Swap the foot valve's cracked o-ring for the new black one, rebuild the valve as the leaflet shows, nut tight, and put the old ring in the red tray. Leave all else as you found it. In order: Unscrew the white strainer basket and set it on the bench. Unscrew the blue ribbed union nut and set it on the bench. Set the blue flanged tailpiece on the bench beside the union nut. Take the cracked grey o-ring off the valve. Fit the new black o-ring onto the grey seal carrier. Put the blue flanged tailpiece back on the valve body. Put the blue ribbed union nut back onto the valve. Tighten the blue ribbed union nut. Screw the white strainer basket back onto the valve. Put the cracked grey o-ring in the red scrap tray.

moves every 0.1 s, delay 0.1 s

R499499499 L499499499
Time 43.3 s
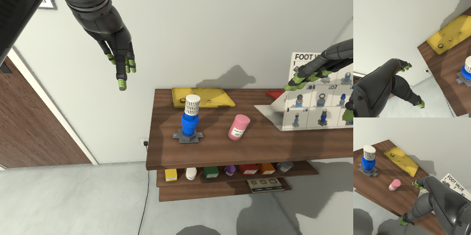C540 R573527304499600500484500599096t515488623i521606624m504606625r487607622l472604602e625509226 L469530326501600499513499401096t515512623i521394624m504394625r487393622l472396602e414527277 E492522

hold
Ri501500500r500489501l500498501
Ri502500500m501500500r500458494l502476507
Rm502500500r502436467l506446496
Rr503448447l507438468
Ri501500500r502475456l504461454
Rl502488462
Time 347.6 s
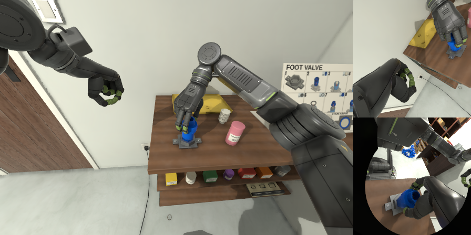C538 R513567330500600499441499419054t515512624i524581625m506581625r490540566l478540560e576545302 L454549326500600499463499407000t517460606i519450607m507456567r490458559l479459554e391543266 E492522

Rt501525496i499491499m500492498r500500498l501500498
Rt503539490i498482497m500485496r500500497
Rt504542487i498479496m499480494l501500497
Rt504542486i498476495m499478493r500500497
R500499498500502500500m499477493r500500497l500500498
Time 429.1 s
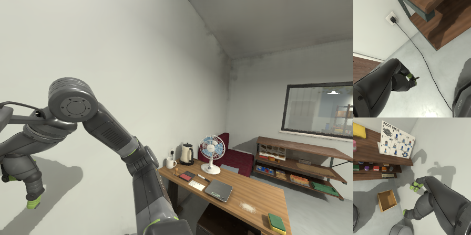C506 R426547299500600499402499483062t515508624i524585625m506586625r490540566l479539560e470553355 L489752117516596521558473577000t514458625i516448626m507456565r490458559l478459553e538631142 E416505

L524464468498503502500
L522461469497503502500t502490497i502509497r500499499l500500499
L519459469497503502500t502491497
L515458470498503503500t502489496i502510496m500499499
L508457474498504503500t502488496i501511496m500499498r500500499l500499499
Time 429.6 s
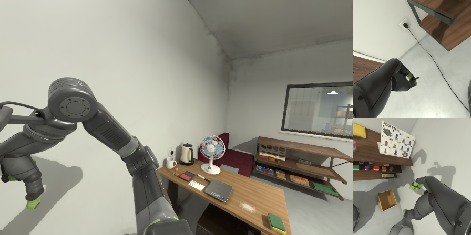C506 R426547299499600499402499483062t515508624i524585625m506586625r490540566l479539560e470553355 L500733101514598516563479575000t514458625i517448626m507456565r490457558l478459552e550612131 E416505

L502457480498504502500t502487495i501513495r500500498
L498463485498503501500t503486495i502514495l500499499
L497471489498502501500t503485494i503516494m500500499
L496476491499502501500r500499499e509489505
Re498501499 L496476491499503502500t503489496i501511496e513498518
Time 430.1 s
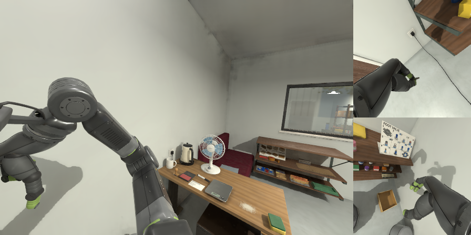C506 R426547299500600499402499483062t515508624i524585625m506586625r490540566l479539560e470553356 L501715092511599512567484572000t513457624i519449626m507455563r490457556l478458551e555598126 E416505

L496471489498503502500t502492498i499507498e516502527
L495466487498504502500m500500501r500501501e516503527
L493459484498505502500l501501501e513502524
L490453482498506502500t502490497i501509497m500500502e510500519
L487447479498507502500t502491497i501509497e507497512
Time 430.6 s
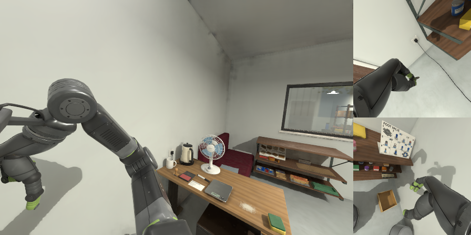C506 R425548299500600499401499483062t515508624i524585625m506586625r490540566l479539560e469554355 L498698085508599509572488568000t513457625i517448626m507455564r490458557l478459552e561599138 E416505

L486448478498508503500t502491497e503499505
L485446477498508503500t503489497i502511496m500500499e501501502
L486445478498508503500t503487496i502512496l500499499e498505501
L487446479498508503500t503486495i502513495r499499499e495511500
L487447481498508503500t503485495i502515494m500500499e492515498
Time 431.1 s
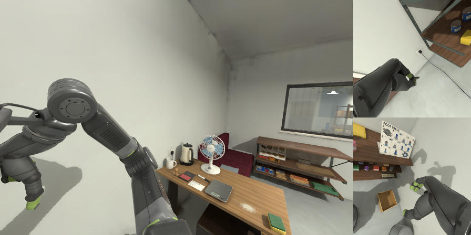C506 R425548299499600499402499483062t515508624i524585625m506586625r490540566l479539560e469554355 L491671074504600504581494558000t513457625i517448626m507455564r490458557l478458552e561601140 E416505

L488448484498509502500t503483494i502516493e488518495
L489447486498509502500e485518491
L490447487498509503500e482519488
L490448490499509503500i496510495e479519484
L488449494499510503500t505493497i495505498e475518480
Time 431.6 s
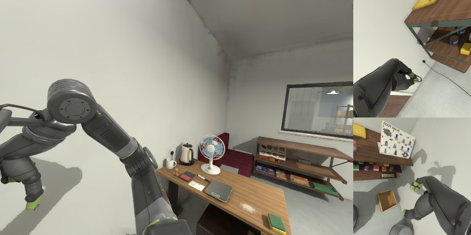C506 R425548299500600499402499483062t515508624i524585625m506586625r490540566l479539560e469554355 L486645066500600500589500545000t511451623i524456623m507455563r489457556l478458551e553611135 E416505

L483450498499511503500e477510477
L479452502499511503500t505490496i495508496
L475455504499511504500i499512494e482494474
L474456506499512504500t508490497i501509496e478496473
L474457507499512504500t509491498i501506498
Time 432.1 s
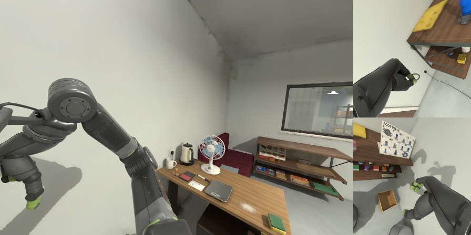C506 R425548299499600499402499483062t515508624i524585625m506586625r490540566l479539560e469554355 L477621066493600498596507528000t508452623i518455623m507455563r489457556l478458551e543612122 E416505

L474458508499512503500t506497500i499501500
L474460509500511502500m500501501r500500501l500501501
L475464510500511502500t507495499
L476466511500511502500m500501502r500501501l501501501
L478469513500511502500
